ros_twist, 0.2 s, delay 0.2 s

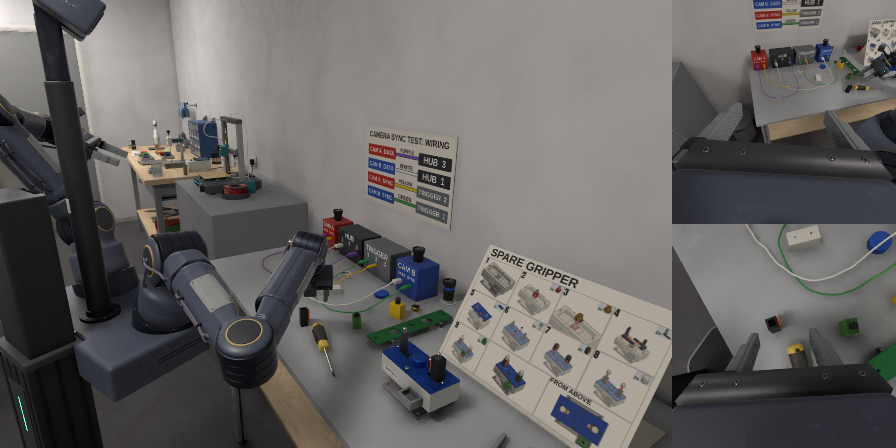R 350 -343 967, 44 35 -83, 61 -79 -1, 66. L 249 340 1284, 69 -58 -43, -66 -75 -6, 110. Base. Camera -452 -1004 1497, 77 56 -30, 59 -81 0

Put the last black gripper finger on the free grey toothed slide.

right_twist: {linear: {x: 0.008, y: 0.032, z: -0.049}, angular: {x: -0.01, y: 0.00, z: 0.21}}
right_gripper: {position: 0.066}
left_twist: {linear: {x: 0.000, y: 0.000, z: 0.000}, angular: {x: 0.00, y: 0.00, z: 0.00}}
left_gripper: {position: 0.110}
cmd_vel: {linear: {x: 0.000, y: 0.000}, angular: {z: 0.00}}
